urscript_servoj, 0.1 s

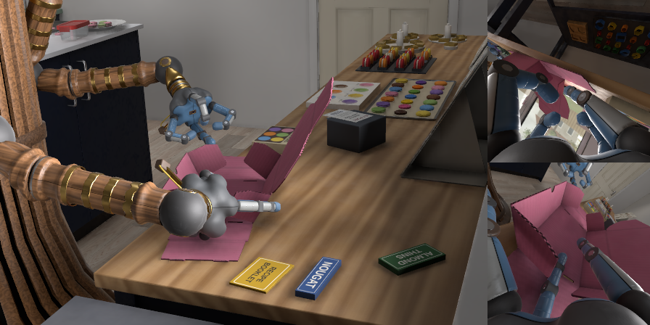R joints 44 33 -57 61 97 -97 -11, 633 -130 840, -23 91 -33, 97 25 0, 195, tips 0 -149 154, 32 6 190, -10 125 172, -20 1 187. L joints 10 -32 13 128 59 -66 -78, 456 215 850, 68 -52 -52, -28 46 -84, 15, tips 0 0 179, 35 0 132, 0 -35 132, -34 0 132. Torso joints 417. Base. Camera 1238 -1339 1411, -38 86 -34, 92 39 -5
servoj([0.7629, 0.5812, -0.9999, 1.0602, 1.6935, -1.6848, -0.1992]) # right
rq_move(0) # right
set_thumb([0.000, -0.149, 0.154]) # right
set_index([0.032, 0.006, 0.190]) # right
set_middle([-0.010, 0.125, 0.172]) # right
set_ring([-0.020, 0.001, 0.187]) # right
servoj([0.1712, -0.5659, 0.2248, 2.2274, 1.0324, -1.1542, -1.3582]) # left
rq_move(236) # left
set_thumb([0.000, 0.000, 0.179]) # left
set_index([0.035, 0.000, 0.132]) # left
set_middle([0.000, -0.035, 0.132]) # left
set_ring([-0.034, 0.000, 0.132]) # left
set_torso([0.417])
set_base([0.000, 0.000, 0.0000])

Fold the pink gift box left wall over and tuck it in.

servoj([0.7398, 0.5841, -0.9883, 1.0057, 1.7239, -1.6937, -0.2356]) # right
set_middle([-0.009, 0.124, 0.172]) # right
set_ring([-0.034, 0.002, 0.191]) # right
servoj([0.1700, -0.6017, 0.2586, 2.1450, 1.1689, -1.0631, -1.5164]) # left
set_thumb([0.000, -0.001, 0.178]) # left
set_index([0.034, 0.000, 0.132]) # left
set_base([0.000, 0.000, 0.0001])
